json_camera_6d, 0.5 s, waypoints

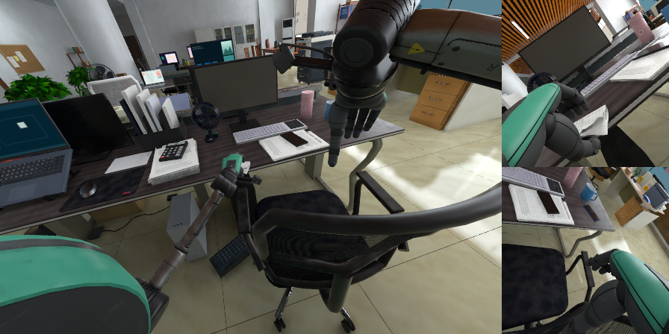R 181 -46 357, 12 79 60, 50 -57 65, 96, tips 15 -12 123, 21 106 124, 4 106 125, -13 107 122, -28 104 102. L -39 4 737, 16 24 96, 3 97 -25, 48, tips 15 -16 124, 21 -78 125, 4 -78 125, -13 -79 122, -28 -81 109. Camera 1222, -12 -79 -60
{"right": {"position": [0.181, -0.046, 0.357], "rotation": [-0.856, -0.225, 0.465, 0.504, -0.566, 0.653], "gripper": 0.096, "thumb": [0.015, -0.012, 0.123], "index": [0.021, 0.106, 0.124], "middle": [0.004, 0.106, 0.125], "ring": [-0.013, 0.107, 0.122], "little": [-0.028, 0.104, 0.102]}, "left": {"position": [-0.039, 0.004, 0.737], "rotation": [0.986, -0.065, -0.152, 0.026, 0.968, -0.250], "gripper": 0.048, "thumb": [0.015, -0.016, 0.124], "index": [0.021, -0.078, 0.125], "middle": [0.004, -0.078, 0.125], "ring": [-0.013, -0.079, 0.122], "little": [-0.028, -0.081, 0.109]}}

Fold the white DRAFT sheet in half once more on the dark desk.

{"right": {"position": [0.181, -0.046, 0.357], "rotation": [-0.856, -0.225, 0.465, 0.504, -0.566, 0.653], "gripper": 0.096, "thumb": [0.015, -0.012, 0.123], "index": [0.021, 0.106, 0.124], "middle": [0.004, 0.106, 0.125], "ring": [-0.013, 0.107, 0.122], "little": [-0.028, 0.104, 0.102]}, "left": {"position": [-0.038, 0.010, 0.746], "rotation": [0.986, -0.069, -0.152, 0.079, 0.995, 0.062], "gripper": 0.048, "thumb": [0.015, -0.015, 0.124], "index": [0.021, -0.078, 0.125], "middle": [0.004, -0.078, 0.125], "ring": [-0.013, -0.079, 0.122], "little": [-0.027, -0.081, 0.109]}}
